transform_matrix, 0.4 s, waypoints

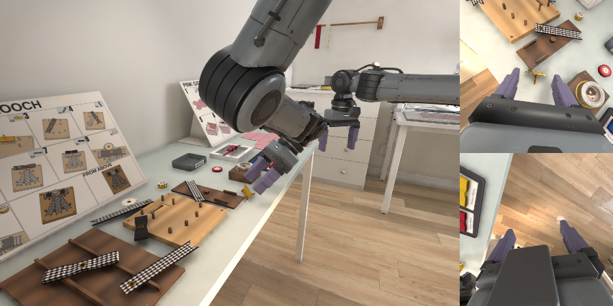R 463 12 74, 0 0 -100, 0 -100 0, 94. L 328 331 39, -5 71 -71, 100 7 0, 66. Base. Camera -258 500 344, 93 -16 -34, -17 -98 -1
right matrix: 1.000 0.000 0.000 0.463 0.000 -1.000 0.000 0.012 0.000 0.000 -1.000 0.074; gripper: 0.094
left matrix: -0.046 0.998 -0.052 0.328 0.705 0.069 0.706 0.331 0.707 -0.005 -0.707 0.039; gripper: 0.066
base: 0.000 0.000 0.000

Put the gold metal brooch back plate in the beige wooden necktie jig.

left matrix: -0.046 0.998 -0.052 0.325 0.706 0.069 0.705 0.349 0.707 -0.004 -0.707 0.021; gripper: 0.063
